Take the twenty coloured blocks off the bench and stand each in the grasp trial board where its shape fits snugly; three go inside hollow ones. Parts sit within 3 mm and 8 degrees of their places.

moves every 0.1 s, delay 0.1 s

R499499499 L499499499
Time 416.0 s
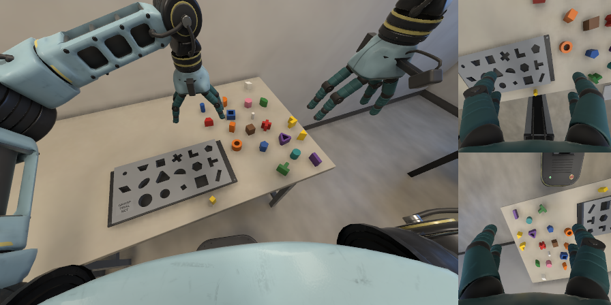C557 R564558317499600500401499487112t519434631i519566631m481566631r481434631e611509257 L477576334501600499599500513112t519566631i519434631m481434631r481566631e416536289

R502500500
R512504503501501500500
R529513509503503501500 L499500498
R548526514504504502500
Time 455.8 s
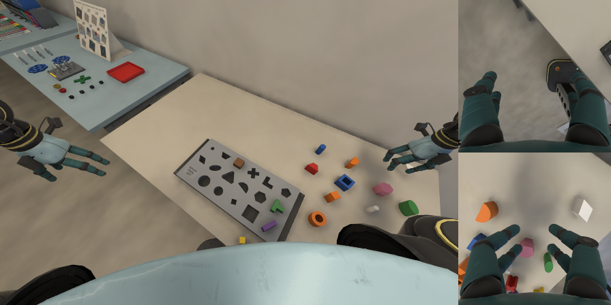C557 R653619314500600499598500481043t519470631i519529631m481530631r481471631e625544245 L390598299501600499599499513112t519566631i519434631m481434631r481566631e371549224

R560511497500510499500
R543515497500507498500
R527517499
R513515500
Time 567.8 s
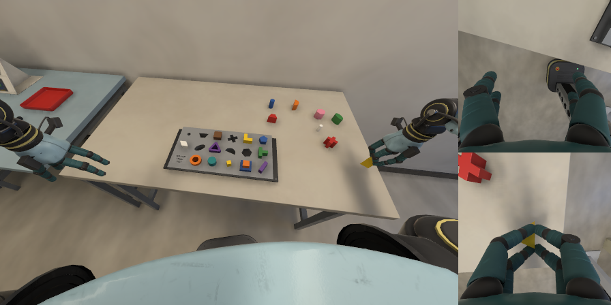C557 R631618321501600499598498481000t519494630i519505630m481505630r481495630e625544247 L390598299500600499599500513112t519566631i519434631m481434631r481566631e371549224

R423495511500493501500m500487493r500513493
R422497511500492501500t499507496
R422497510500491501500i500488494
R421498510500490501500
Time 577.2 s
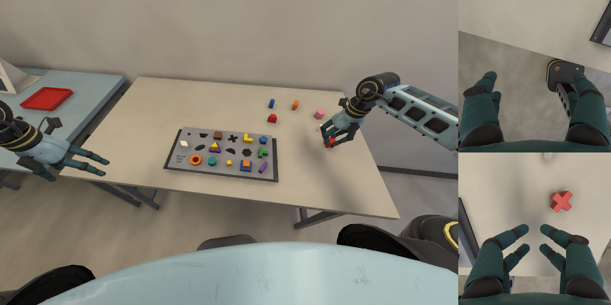C557 R601616341500600499599500489017t519484631i519516631m481516631r481484631e621555267 L390598298501600499599499513112t519566631i519434631m481434631r481566631e371549224

R574503495500507499500
R564507495500506499500
R547512496
R530514498
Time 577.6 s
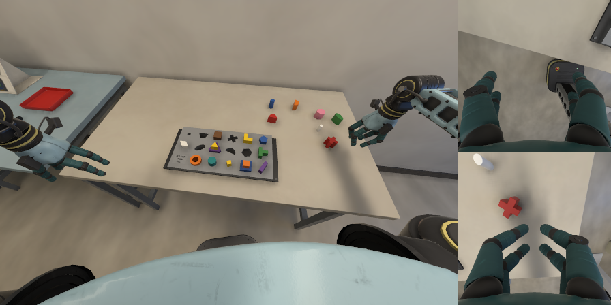C557 R627617340500600499598500480017t519484631i519516631m481516631r481484631e622554264 L390598298501600499599499513112t519566631i519434631m481434631r481566631e371549224

R515512499501501499500
hold
hold
hold
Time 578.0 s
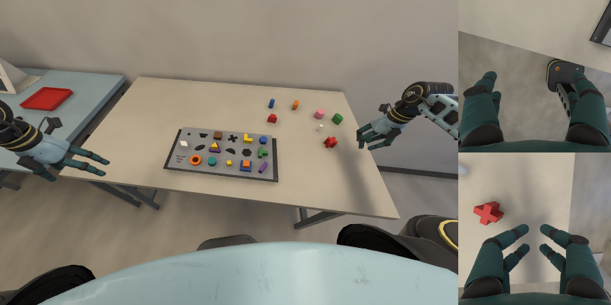C557 R634621340500600499597500478017t519484631i519516631m481516631r481484631e622555265 L390598298501600499599500513112t519566631i519434631m481434631r481566631e371549224

hold
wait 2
R498499499
hold
hold
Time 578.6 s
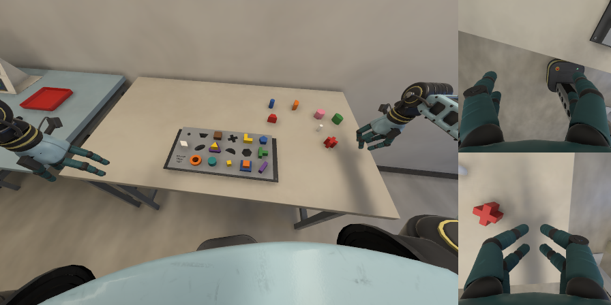C557 R634621340501600499597499477017t519484631i519516631m481516631r481484631e622555265 L390598298501600499599500513112t519566631i519434631m481434631r481566631e371549224

hold
hold
B503498504
B513491517
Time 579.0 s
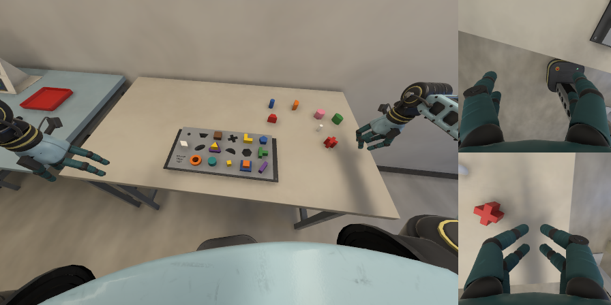C557 R634621340501600499597499478017t519484631i519516631m481516631r481484631e622554264 L390598298501600499599500513112t519566631i519434631m481434631r481566631e371549224

B526482533
B537475547
B544471555
B545471556
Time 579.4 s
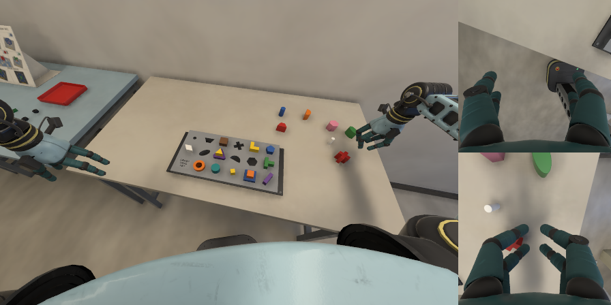C557 R634621340501600500597499477017t519484631i519516631m481516631r481484631e622555261 L390598299501600500599499513112t519566631i519434631m481434631r481566631e370549225

B539474549
B529480537
B516489520
hold
